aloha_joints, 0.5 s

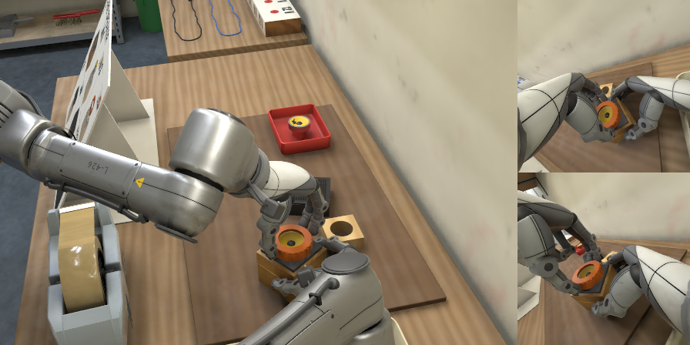R joints 27 2 -28 56 85 -43 -13, 574 108 48, -36 79 -50, 91 41 0, 66, tips 12 10 134, 25 91 136, 7 92 136, -11 92 132. L joints 17 15 -49 94 -14 -85 78, 568 119 98, 0 1 -100, -91 -42 0, 56, tips 13 -15 134, 26 -87 135, 7 -86 135, -11 -43 72. Torso joints 942. Base. Camera 341 -431 668, 25 75 -61, 93 -35 -5
[0.299, 0.266, -0.847, 1.638, -0.241, -1.482, 1.361, 0.54, 0.013, -0.015, 0.134, 0.026, -0.087, 0.135, 0.007, -0.086, 0.135, -0.011, -0.043, 0.072, 0.463, 0.043, -0.486, 0.981, 1.475, -0.755, -0.219, 0.63, 0.012, 0.010, 0.134, 0.025, 0.091, 0.136, 0.007, 0.092, 0.136, -0.011, 0.092, 0.132, 0.942, 0.000, 0.000, 0.000]

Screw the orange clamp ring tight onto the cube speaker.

[0.375, 0.548, -0.979, 1.765, 0.125, -1.056, 0.875, 0.35, 0.016, -0.051, 0.125, 0.024, -0.068, 0.132, 0.006, -0.068, 0.130, -0.011, -0.043, 0.069, 0.463, 0.043, -0.485, 0.977, 1.477, -0.756, -0.223, 0.49, 0.015, 0.055, 0.123, 0.023, 0.065, 0.132, 0.007, 0.079, 0.133, -0.010, 0.086, 0.131, 0.941, 0.000, 0.000, 0.000]
